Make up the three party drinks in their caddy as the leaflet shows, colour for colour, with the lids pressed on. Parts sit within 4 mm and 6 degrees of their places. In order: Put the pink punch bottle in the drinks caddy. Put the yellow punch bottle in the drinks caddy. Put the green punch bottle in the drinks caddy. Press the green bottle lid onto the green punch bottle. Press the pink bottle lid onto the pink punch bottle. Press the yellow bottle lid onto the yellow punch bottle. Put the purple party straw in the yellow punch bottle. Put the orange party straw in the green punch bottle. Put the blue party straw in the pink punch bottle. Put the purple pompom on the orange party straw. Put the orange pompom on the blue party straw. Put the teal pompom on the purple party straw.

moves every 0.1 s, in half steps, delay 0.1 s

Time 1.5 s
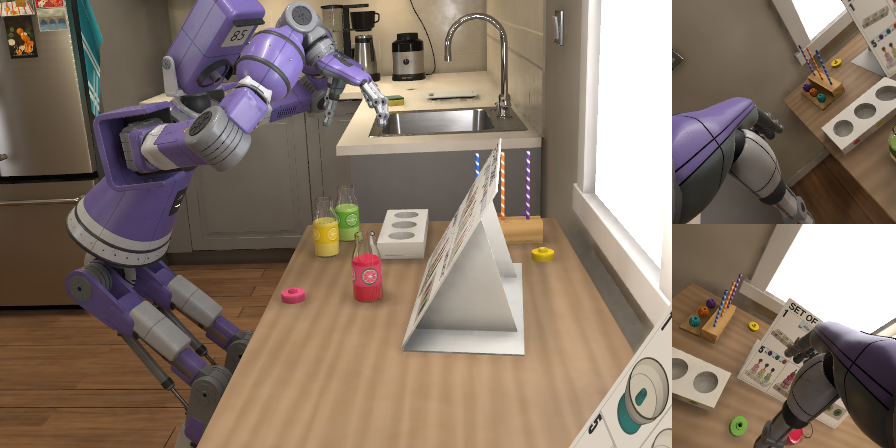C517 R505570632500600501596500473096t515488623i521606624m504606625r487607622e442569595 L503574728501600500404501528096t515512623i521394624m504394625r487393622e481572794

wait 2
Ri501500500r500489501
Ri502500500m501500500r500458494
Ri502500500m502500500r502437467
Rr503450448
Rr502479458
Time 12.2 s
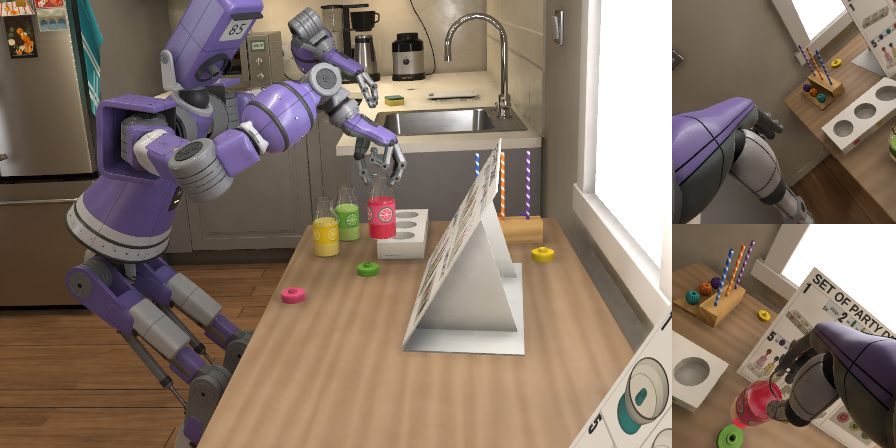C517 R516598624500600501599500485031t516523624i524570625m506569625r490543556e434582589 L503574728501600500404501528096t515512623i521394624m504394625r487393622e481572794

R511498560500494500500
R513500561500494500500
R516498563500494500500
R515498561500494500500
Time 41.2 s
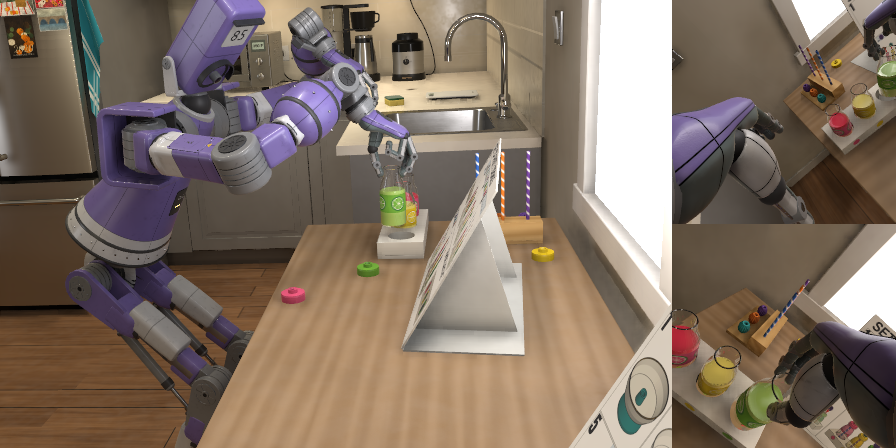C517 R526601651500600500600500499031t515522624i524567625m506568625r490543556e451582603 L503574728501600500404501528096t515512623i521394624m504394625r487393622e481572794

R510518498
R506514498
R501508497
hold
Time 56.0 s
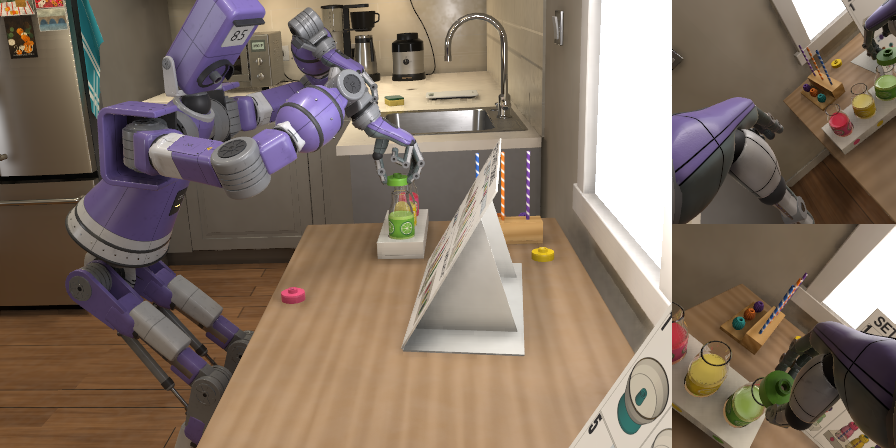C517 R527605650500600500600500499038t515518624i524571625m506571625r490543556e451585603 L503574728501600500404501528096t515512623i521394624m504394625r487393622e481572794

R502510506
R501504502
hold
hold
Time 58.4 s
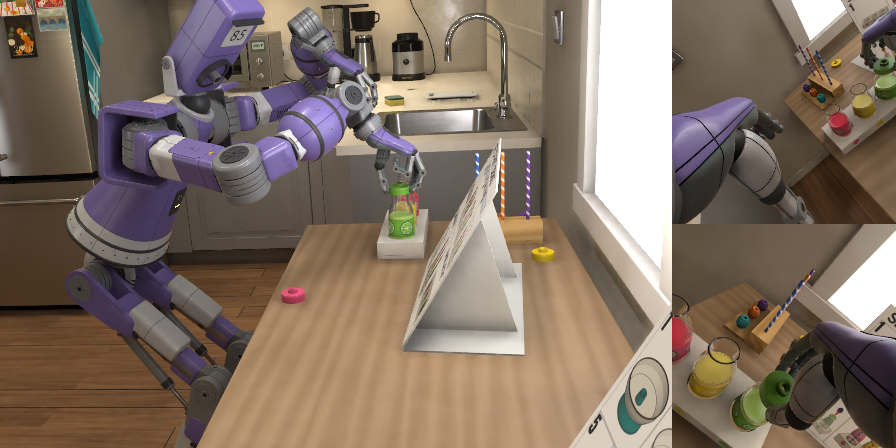C517 R528609651501600500600499499037t515518624i523571625m505570625r490543556e451587603 L503574728501600500404501528096t515512623i521394624m504394625r487393622e481572794

hold
hold
hold
R500504500
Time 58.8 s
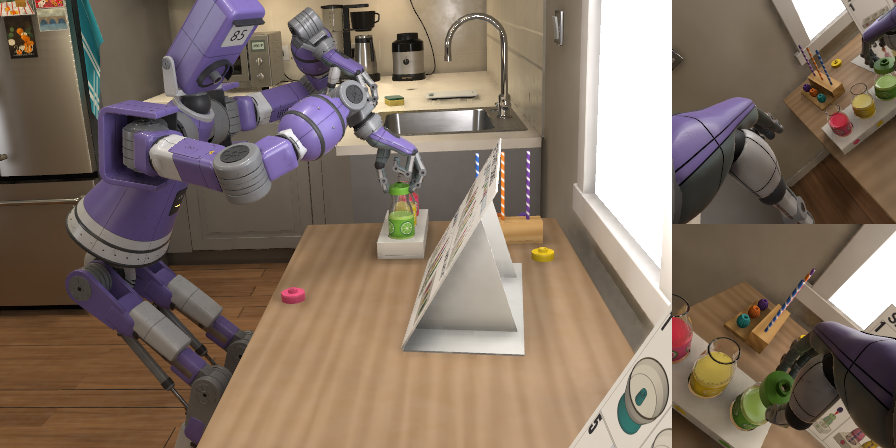C517 R528610651501600500600499499037t515518624i523571625m505570625r490543556e451587603 L503574728501600500404501528096t515512623i521394624m504394625r487393622e481572794

R500510500
R500514500
R499516498
R499520498
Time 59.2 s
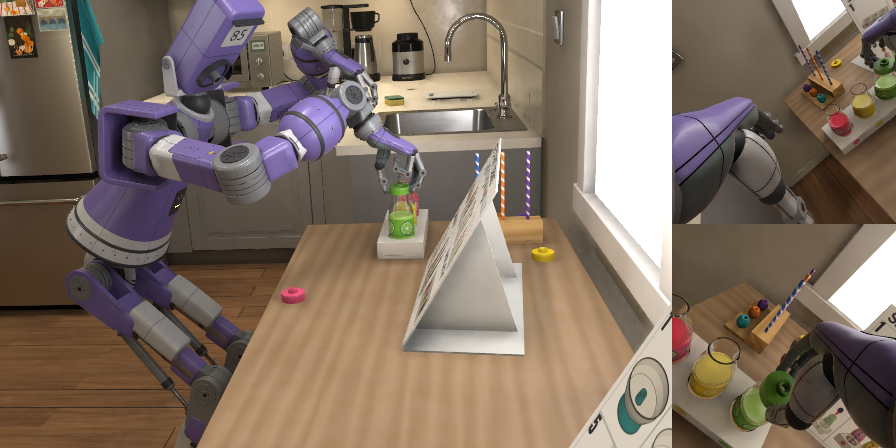C517 R528610651501600500600499499037t515518624i523571625m505570625r490543556e451587603 L503573728501600500404501528096t515512623i521394624m504394625r487393622e481572794

hold
R499522498
hold
R499522498
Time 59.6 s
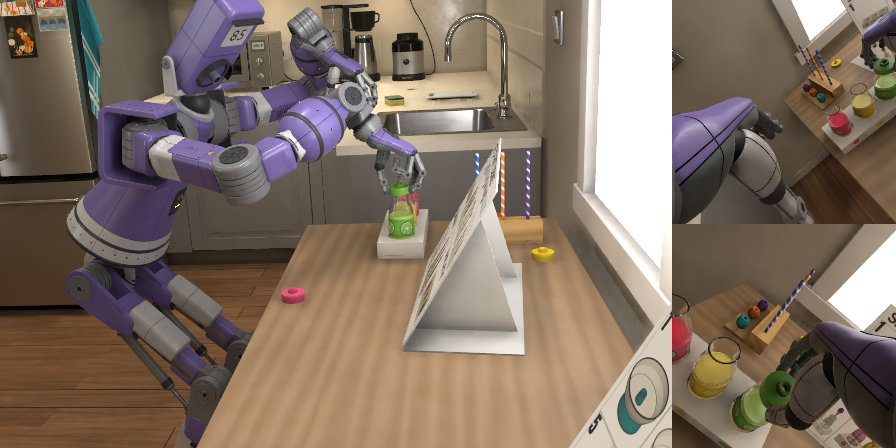C517 R528610651502600500600498499037t515518624i523570625m505569624r490543556e450588603 L503573728501600500404501528096t515512623i521394624m504394625r487393622e481572794

R499524498t503540486m501482494
hold
hold
hold
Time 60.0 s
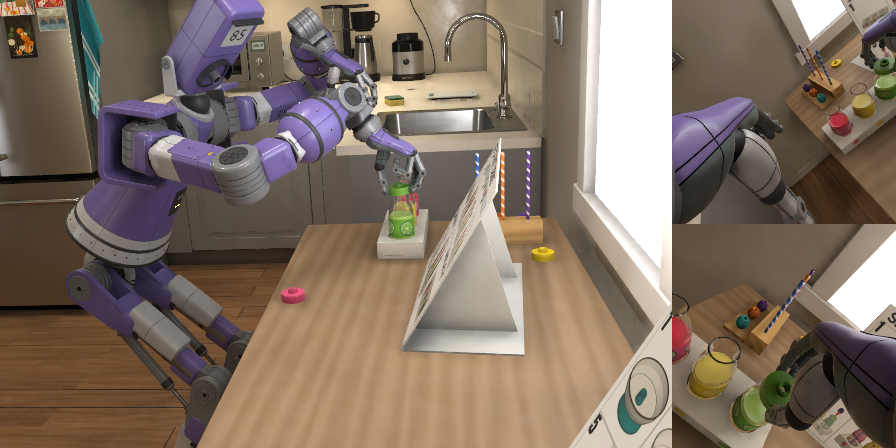C517 R528610651503600500600497499038t515517624i523570625m506569624r490543556e450588602 L503573728501600500404501528096t515512623i521394624m504394625r487393622e481572794

hold
R499526498
hold
hold
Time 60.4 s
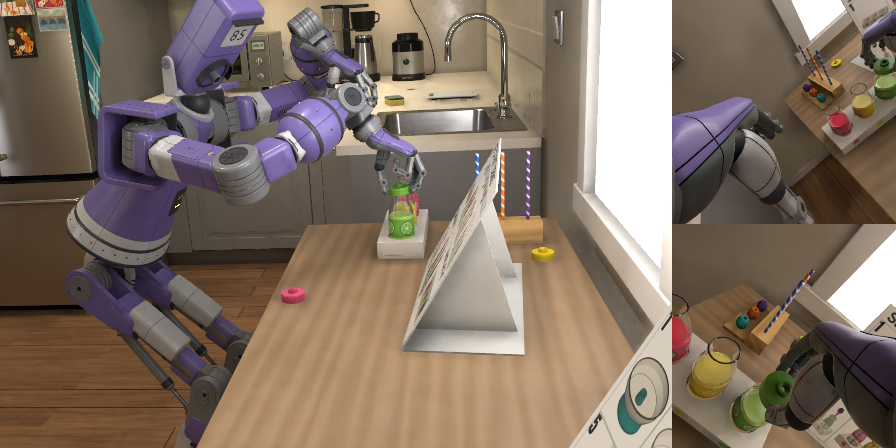C517 R528610651503600500600497499038t515517624i523570625m507569624r490543556e450588602 L503573728501600500404501528096t515512623i521394624m504394625r487393622e481572794

R502512499499500503500
R499518498500500504500
R500522500500500506500
R500520500
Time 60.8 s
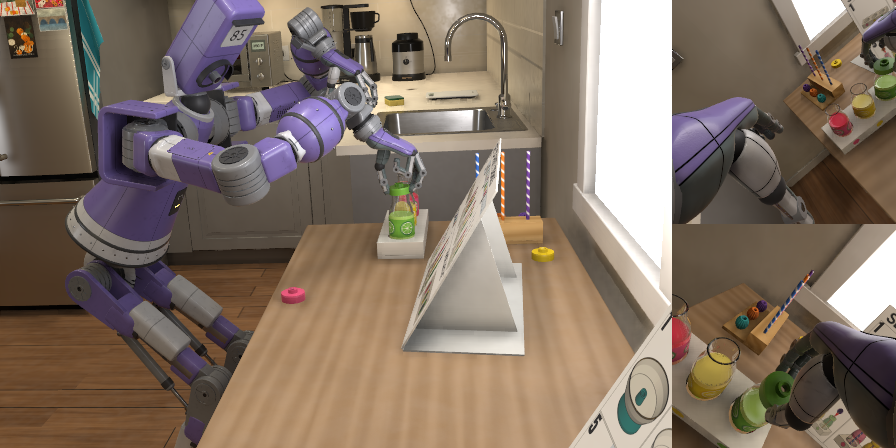C517 R528610651503600500600497499038t515517624i523570625m507569624r490543556e450588602 L503574728501600500404501528096t515512623i521394624m504394625r487393622e481572794

R500518500
R500518500
hold
hold
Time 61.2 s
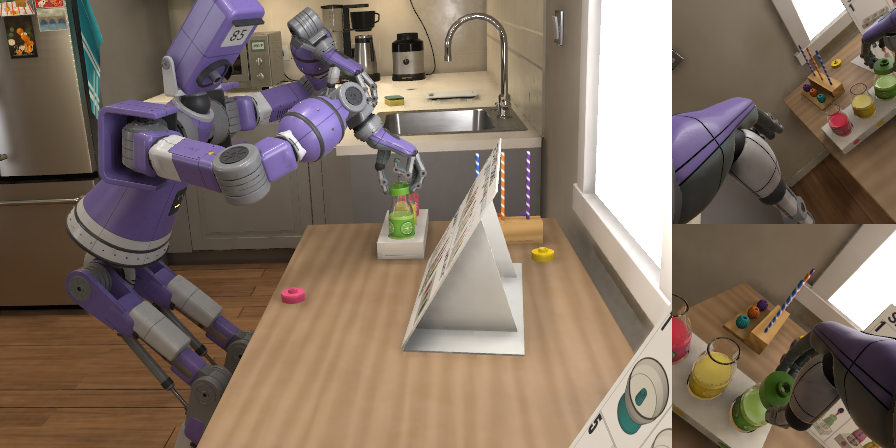C517 R528610651502600501600498499038t514517624i523570625m507569624r490543556e450588603 L503573728501600500404501528096t515512623i521394624m504394625r487393622e481572794

Rt505541486i498482495
hold
hold
R500514500
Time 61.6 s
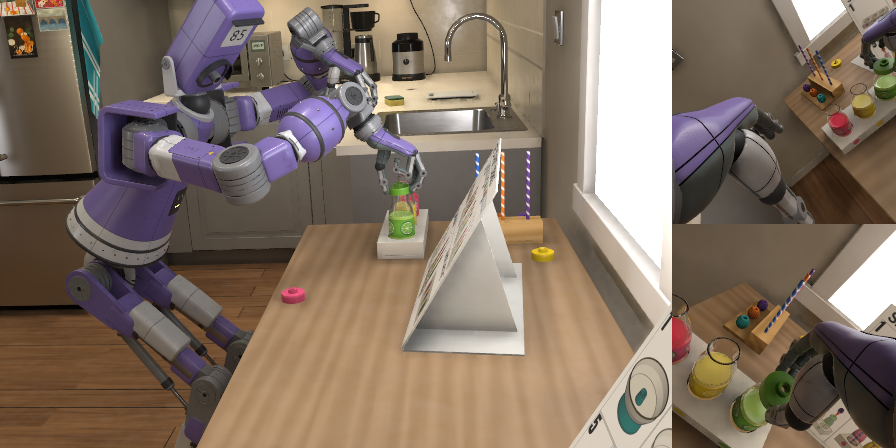C517 R528610651502600501600498499038t515517624i524570625m507569624r490543556e450588603 L503573728501600500404501528096t515512623i521394624m504394625r487393622e481572794

R500510500
R500506500
R498502501
R498498501
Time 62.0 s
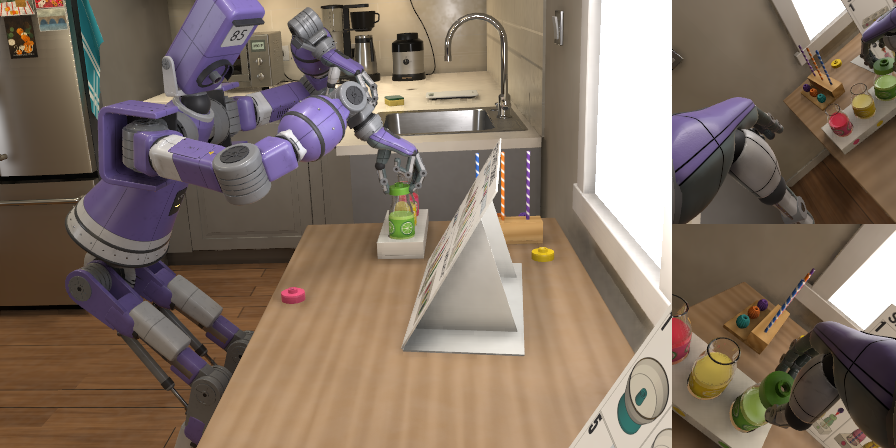C517 R528610651501600500600499499038t515517624i524570625m507570624r490543556e451587603 L503574728501600500404501528096t515512623i521394624m504394625r487393622e481572794

Ri498481495m499481493
R500498500
hold
hold
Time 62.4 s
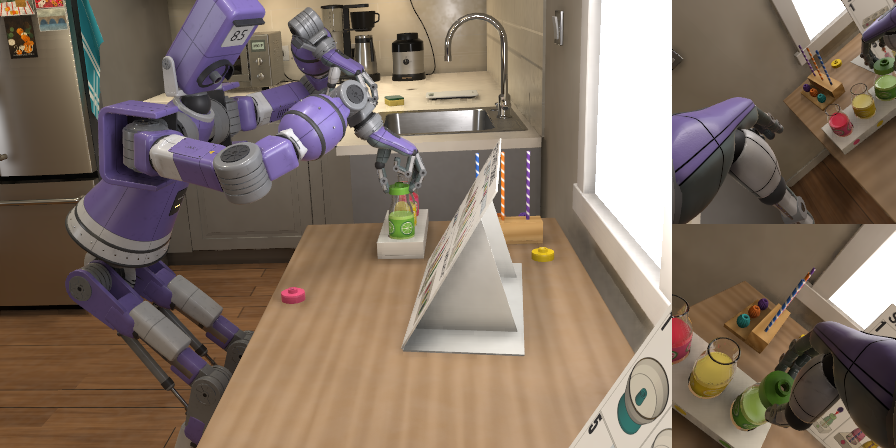C517 R528610651500600500600500499038t515518624i525571625m507570625r490543556e451587603 L503574728501600500404501528096t515512623i521394624m504394625r487393622e481572794

hold
hold
R502498499i496480494m498480492
R504498499
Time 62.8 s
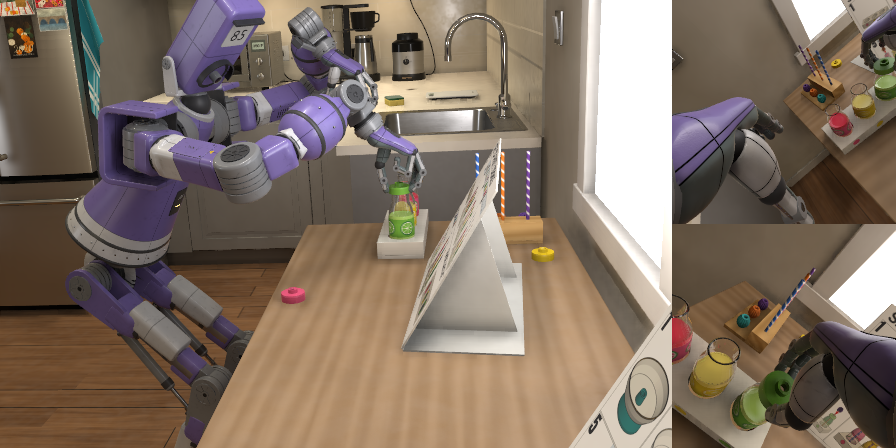C517 R528609651500600500600500499038t515518624i525571625m507570625r490543556e451587603 L503574728501600500404501528096t515512623i521394624m504394625r487393622e481572794

hold
R502500499
hold
hold
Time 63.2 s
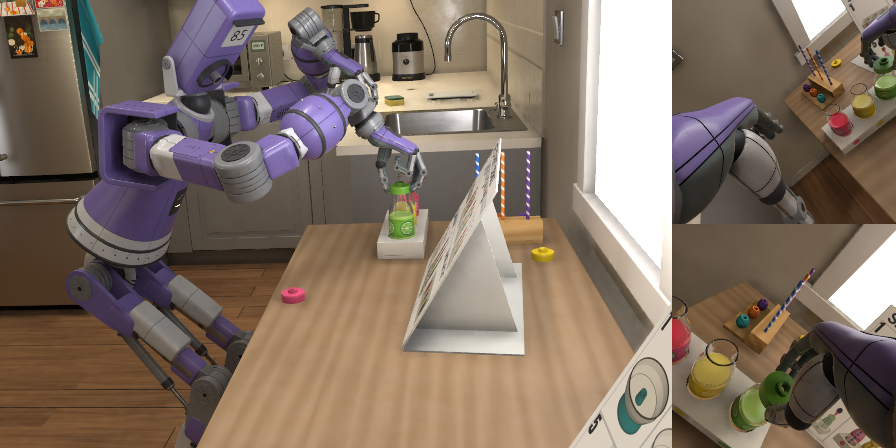C517 R528609651500600500600500499037t516518624i523571625m504569625r490543556e451586603 L503574728501600500404501528096t515512623i521394624m504394625r487393622e481572794

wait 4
R501500502
Rt502540486
R501500502
R500502500
R502504499
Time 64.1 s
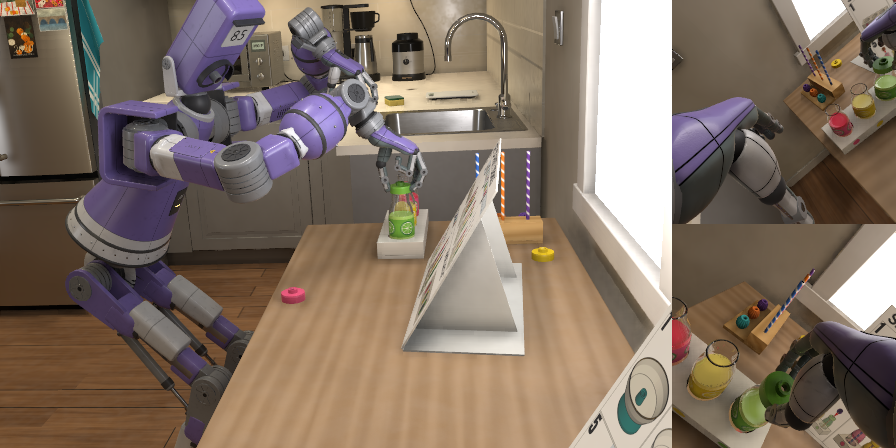C517 R529609651500600500600500499037t515518624i523571625m504569625r490543556e451586603 L503574728501600500404501528096t515512623i521394624m504394625r487393622e481572794

hold
R501504502
hold
R500506500
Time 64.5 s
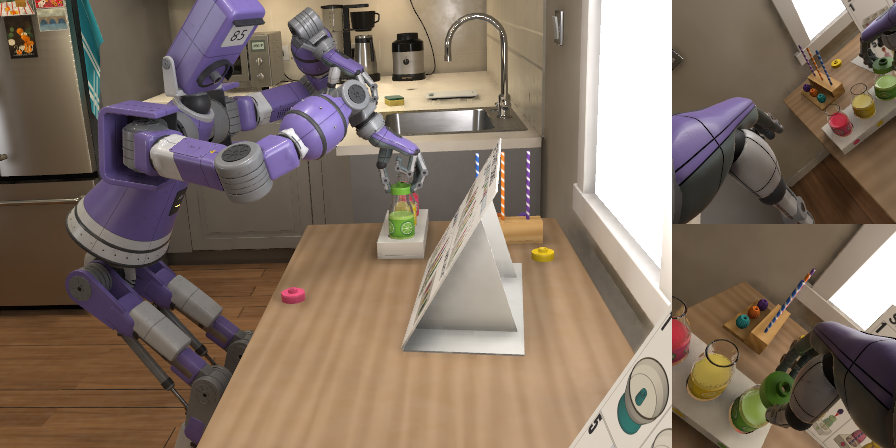C517 R529610651500600500600500499037t514518624i523571625m504569625r490543556e451587604 L503574728501600500404501528096t515512623i521394624m504394625r487393622e481572794

R500508500
R499510498
R499512498
R500500500
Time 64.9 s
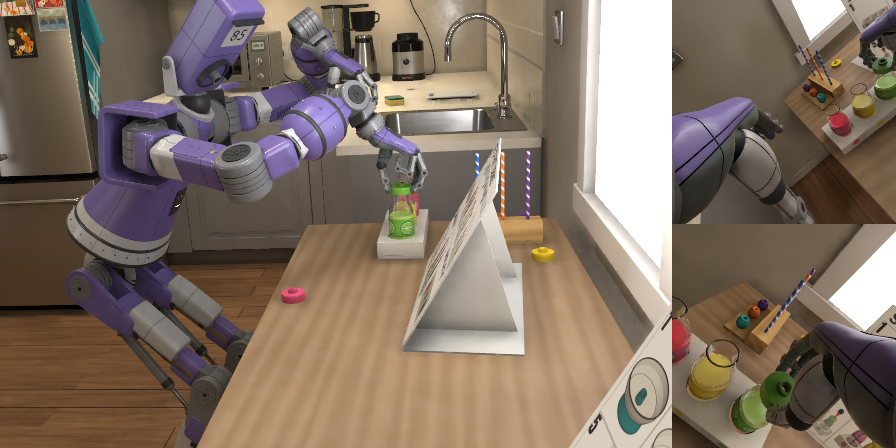C517 R529610651500600501600500499037t514518624i523571625m504570625r490543556e451587603 L503574728501600500404501528096t515512623i521394624m504394625r487393622e481572794

hold
Rm501480491
hold
hold
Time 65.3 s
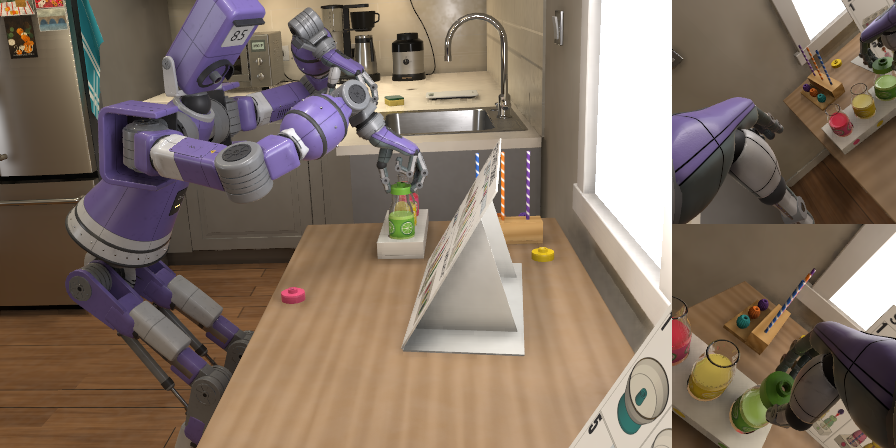C517 R529610651500600500600500499037t514518624i523571625m505570625r490543556e451587604 L503574728501600500404501528096t515512623i521394624m504394625r487393622e481572794

hold
hold
R498502501
hold
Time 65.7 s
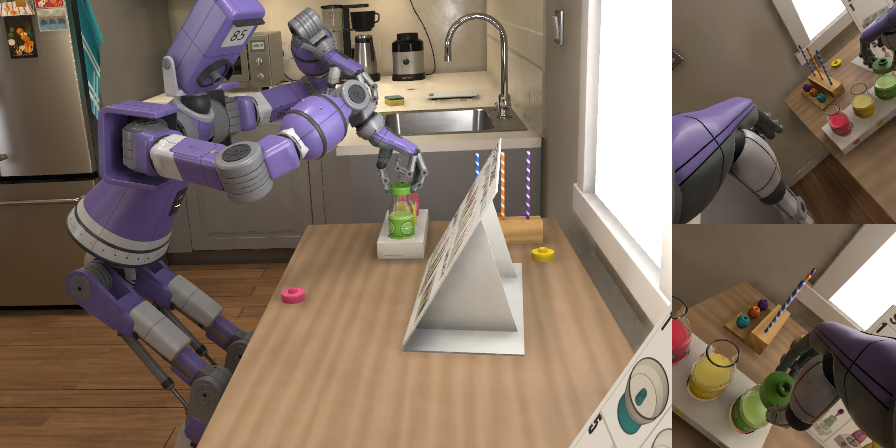C517 R529610651500600500600500499037t514518624i523571625m505570625r490543556e451587604 L503574728501600500404501528096t515512623i521394624m504394625r487393622e481572794

R498502501
R498502501
R498502501
R498502501
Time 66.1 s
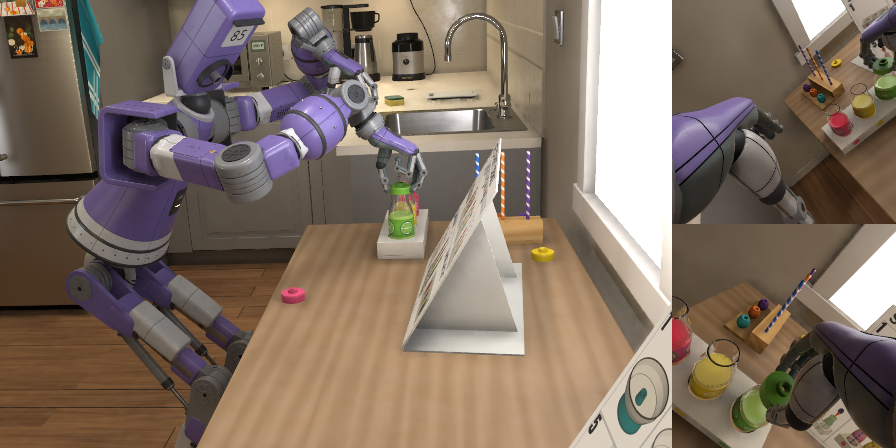C517 R528610651500600500600500499037t514518624i523571625m505570625r490543556e451587603 L503574728501600500404501528096t515512623i521394624m504394625r487393622e481572794

hold
hold
hold
hold
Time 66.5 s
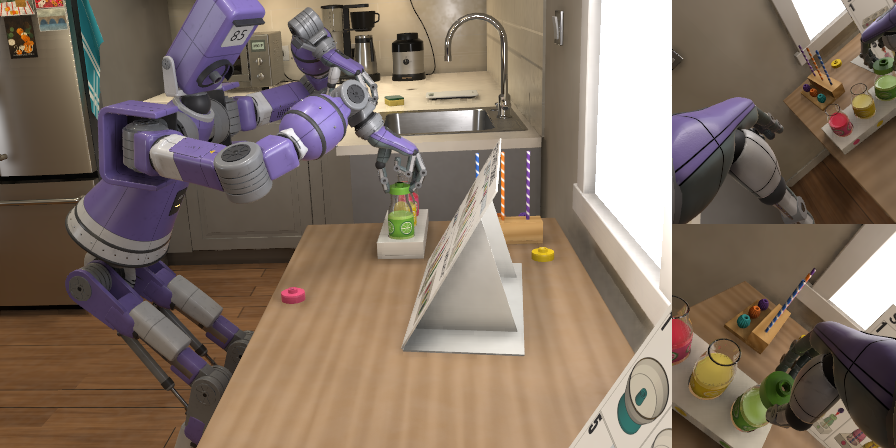C517 R528610651500600500600500499037t514518624i523571625m505570625r490543556e451587603 L503574728501600500404501528096t515512623i521394624m504394625r487393622e481572794

hold
hold
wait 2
R500502500501500502500
R500502500501500504500
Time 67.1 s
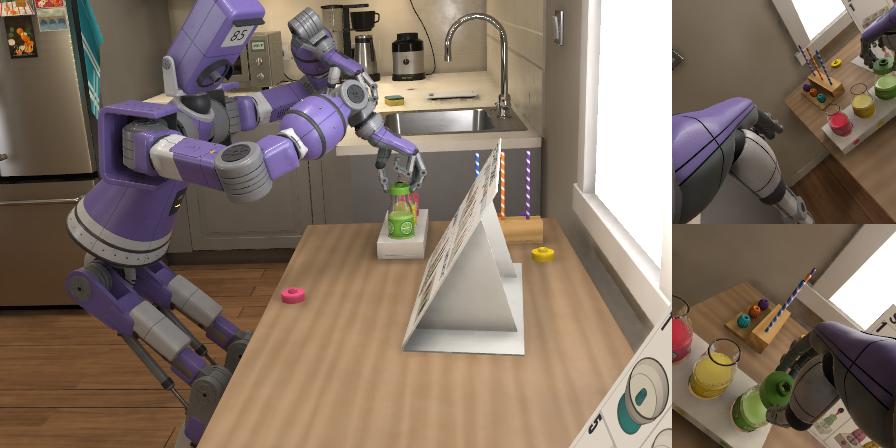C517 R528610651500600500600500499037t514518624i523571625m505570625r490543556e451587603 L503574728501600500404501528096t515512623i521394624m504394625r487393622e481572794

R502502499500500506500
R502502499501500508500
R500502500504500509500
R500500500504500509500
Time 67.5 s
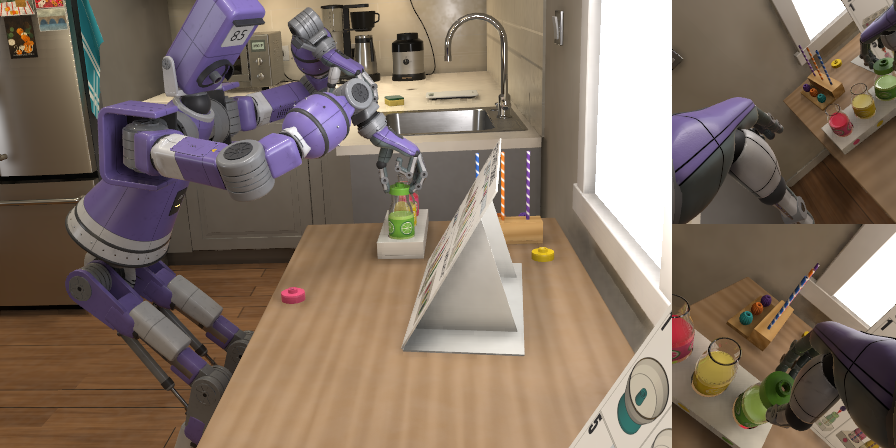C517 R528610651495600501600505499037t514518624i523571625m505570625r490543556e452586604 L503574728501600500404501528096t515512623i521394624m504394625r487393622e481572794

R500498500504500509500
R502498499501500508500
Rt503539487i497479493m501479491
hold
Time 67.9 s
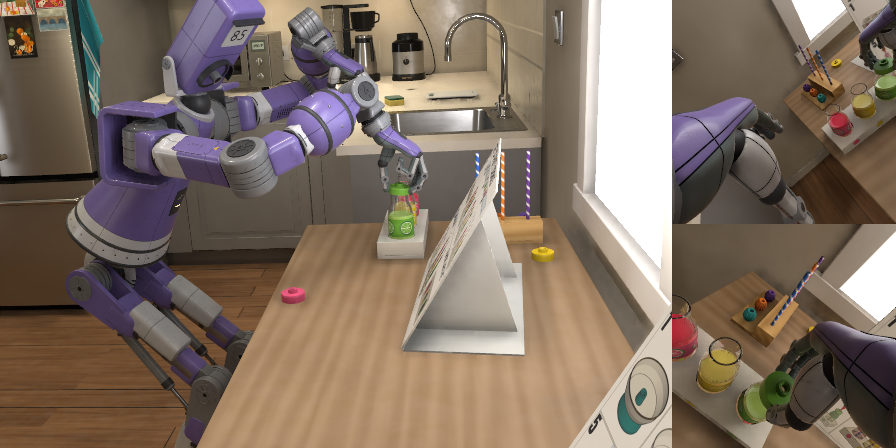C517 R528610651488599503599512499037t514518624i523571625m505570625r490543556e453585606 L503574728501600500404501528096t515512623i521394624m504394625r487393622e481572794

hold
hold
hold
hold
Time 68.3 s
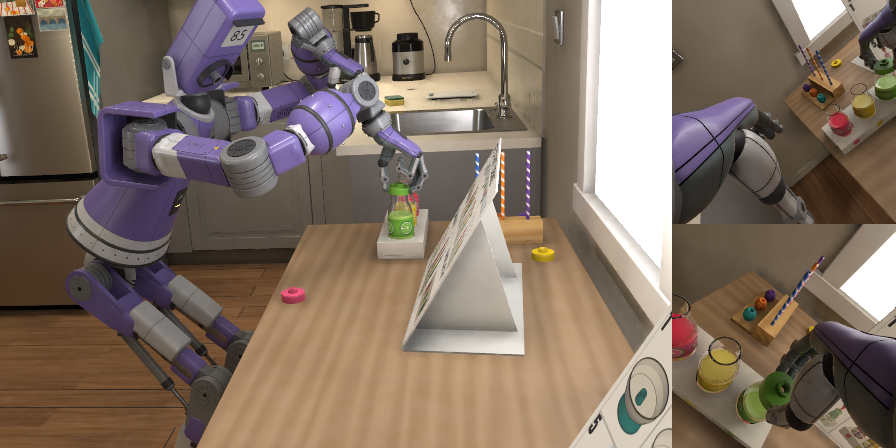C517 R528610651488599503599512499038t514517624i523570625m508570625r490543556e454585606 L503574728501600500404501528096t515512623i521394624m504394625r487393622e481572794

Rt505541487m498480492
hold
hold
hold
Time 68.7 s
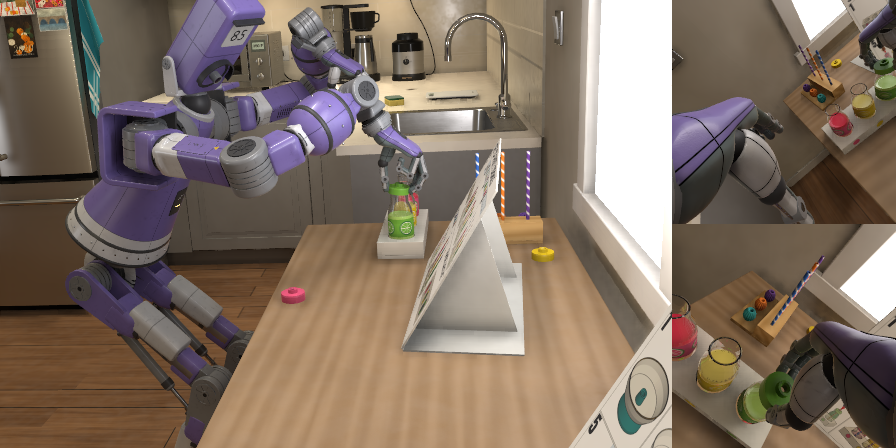C517 R528610651488599503599512499038t514517624i523570625m506569625r490543556e454585606 L503574728501600500404501528096t515512623i521394624m504394625r487393622e481572794

Ri498480494m499480491
R500500500501500497500
R498502501500500494500
R498502501497500493500
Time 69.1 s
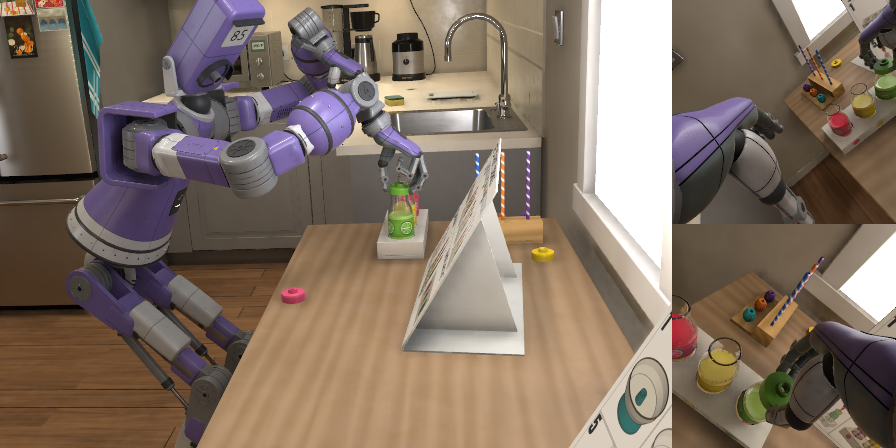C517 R528610651491600503600509499038t514517624i522570625m505569625r490543556e453585605 L503574728501600500404501528096t515512623i521394624m504394625r487393622e481572794

R498504501497500493500
R499504503499500492500
R498504501499500492500
R498502501497500493500
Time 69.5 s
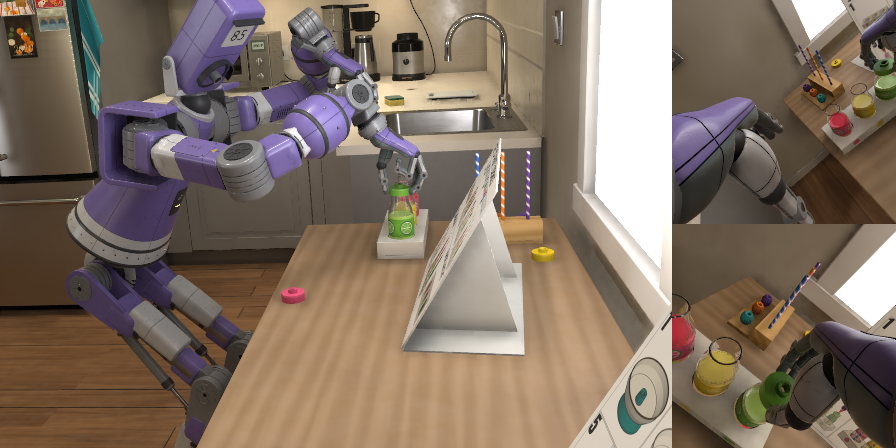C517 R528611651496600502600504499038t514517625i522570625m505569625r490543556e452587604 L503574728501600500404501528096t515512623i521394624m504394625r487393622e481572794

R498502501498500494500
R498502501499500496500
R499502498
R500504500499500498500
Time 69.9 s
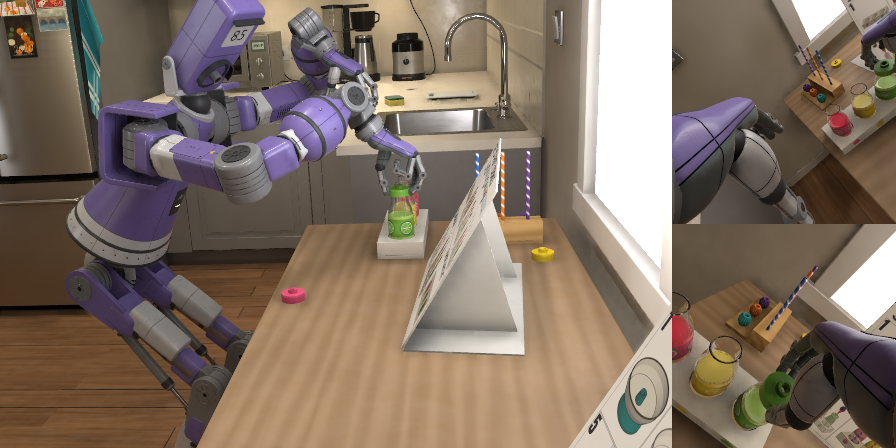C517 R528611651500600500600500499038t514517625i522570625m505569625r490543556e451587603 L503574728501600500404501528096t515512623i521394624m504394625r487393622e481572794

R502506499
R502506499
R502506499
R500506500t503540487m500479491
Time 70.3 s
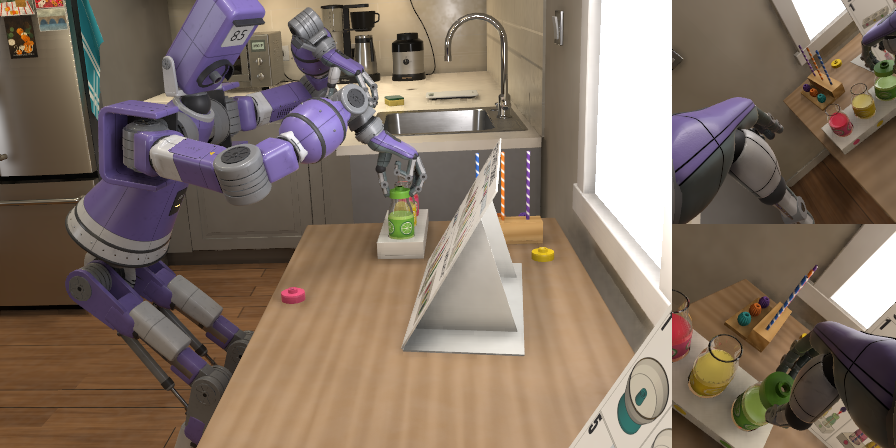C517 R528612651500600500600500499038t514517625i522570625m505569625r490543556e451588603 L503574728501600500404501528096t515512623i521394624m504394625r487393622e481572794

R500504500
R500502500
R502504499
R500506500
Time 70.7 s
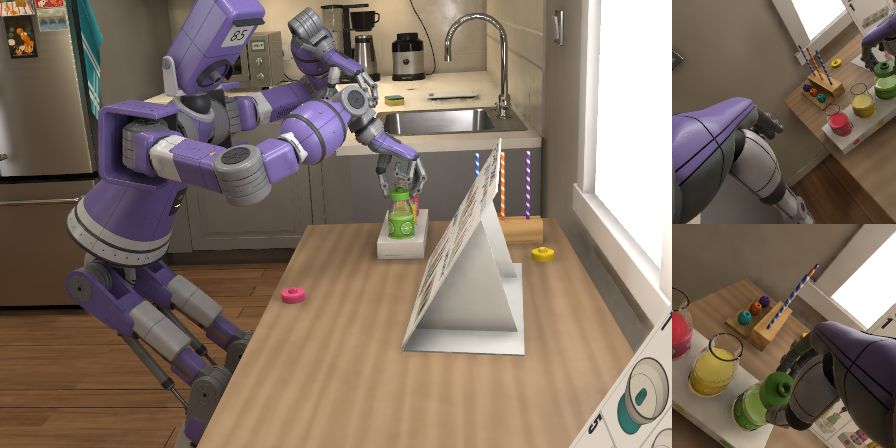C517 R528613651500600500600500499038t514517624i522570625m505569625r490543556e451588603 L503574728501600500404501528096t515512623i521394624m504394625r487393622e481572794

R500508500
R500510500
R500500500
hold
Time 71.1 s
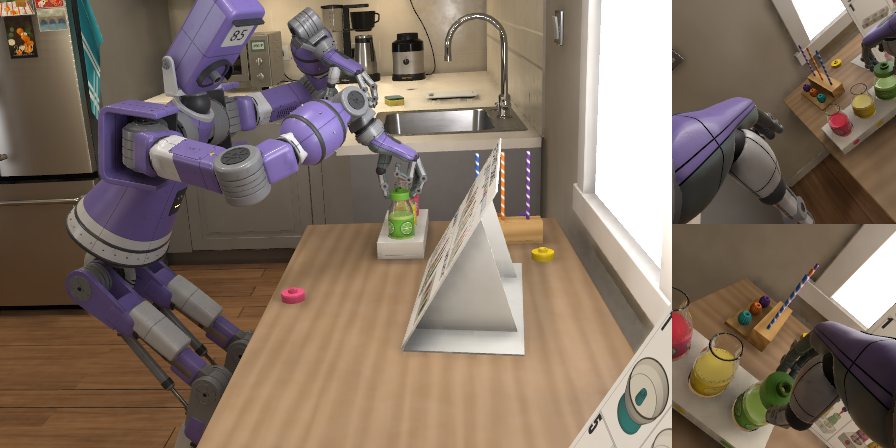C517 R528613651500600500600500499038t514517624i522570625m505569625r490543556e451588603 L503574728501600500404501528096t515512623i521394624m504394625r487393622e481572794

hold
hold
hold
hold
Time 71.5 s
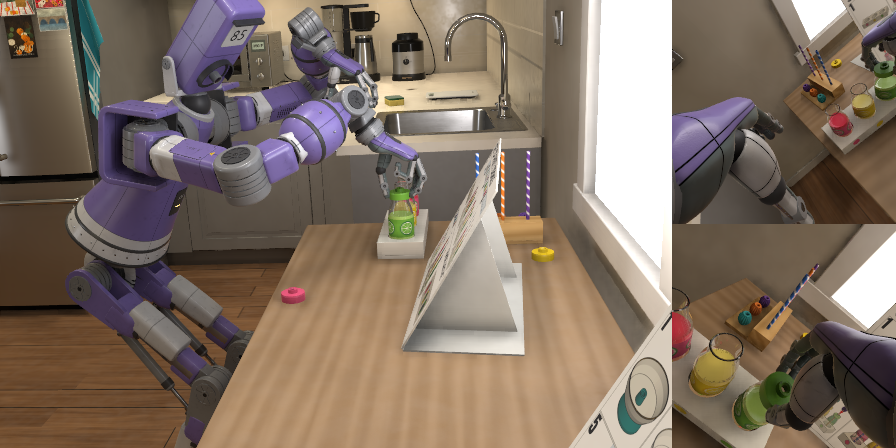C517 R528613651500600500600500499038t514517624i522570625m505569625r490543556e451588603 L503574728501600500404501528096t515512623i521394624m504394625r487393622e481572794

R502502499
R502506499
R500512500
R500516500
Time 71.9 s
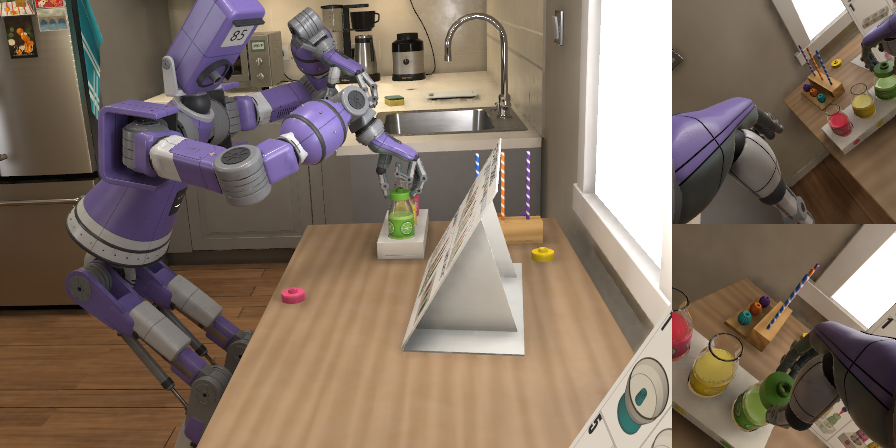C517 R528613651500600500600500499037t514517624i522570625m505569625r490543556e451588603 L503574728501600500404501528096t515512623i521394624m504394625r487393622e481572794

R500522500
R500526500
R500528500t505541486i499481495m500482493
hold
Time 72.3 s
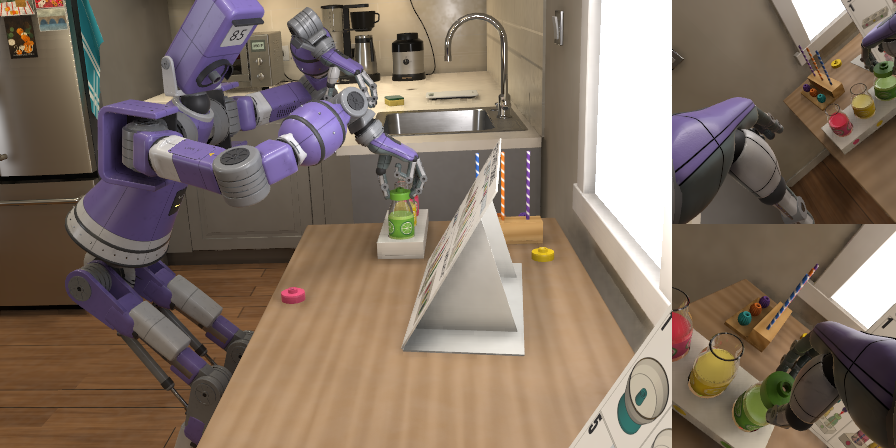C517 R528613651501600500600499499037t514517624i522570625m505569624r490543556e451588603 L503573728501600500404501528096t515512623i521394624m504394625r487393622e481572794

R500530500
hold
R502532499
hold
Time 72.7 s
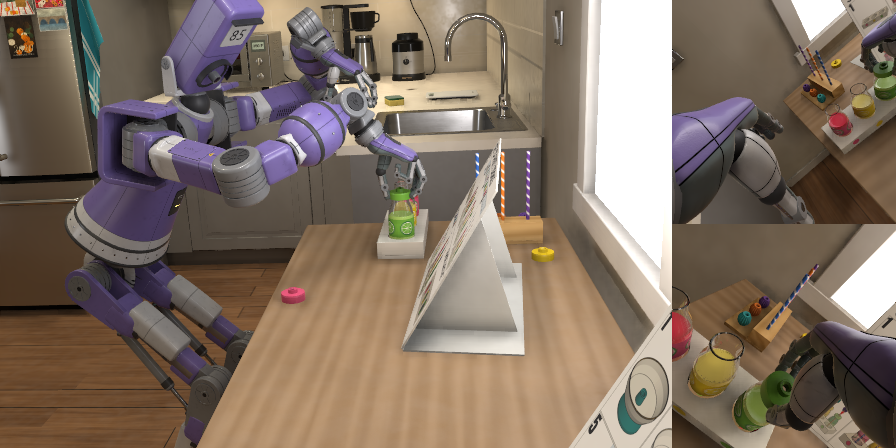C517 R528613651501600500600499499037t514517624i524570625m504569624r490543556e450589603 L503573728501600500404501528096t515512623i521394624m504394625r487393622e481572794

hold
R500532500
hold
hold
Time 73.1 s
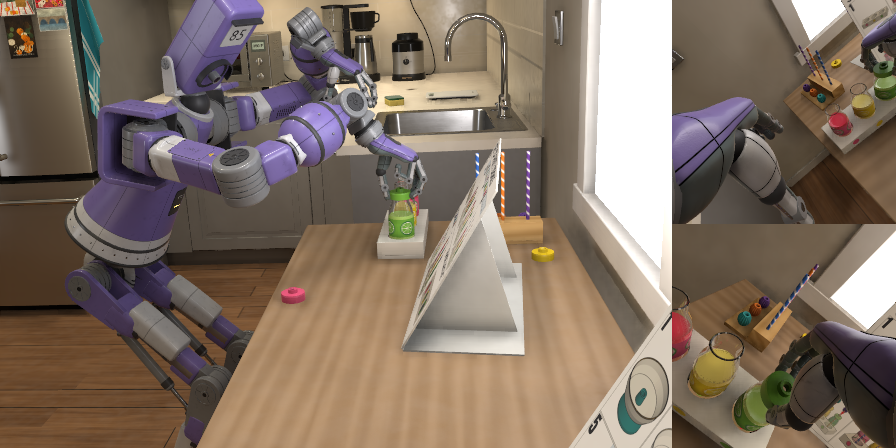C517 R528613651502600500600498499037t514517624i524569625m504569624r490543556e450589603 L502573728501600500404501528096t515512623i521394624m504394625r487393622e481572794

hold
R500534500
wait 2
R502512499501500502500
R500520500500500504500
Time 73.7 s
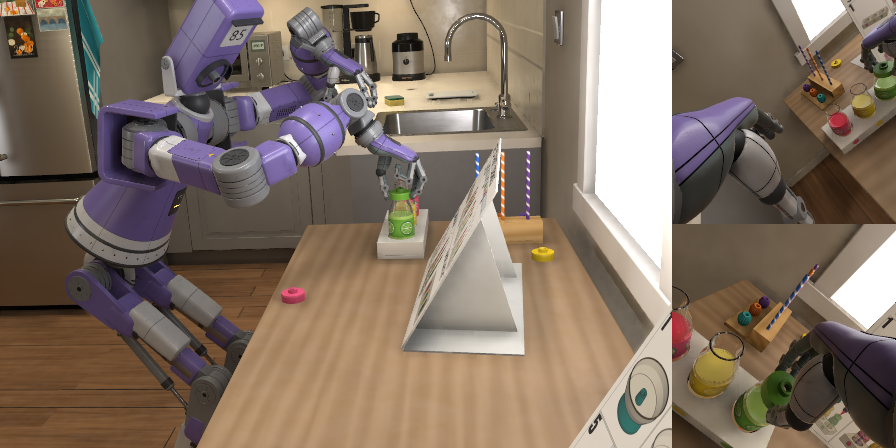C517 R528613651502600500600498499037t514517624i524569625m504569624r490543556e450589603 L502573728501600500404501528096t515512623i521394624m504394625r487393622e481572794

R500520500
R498514501
R499508498
R499504498
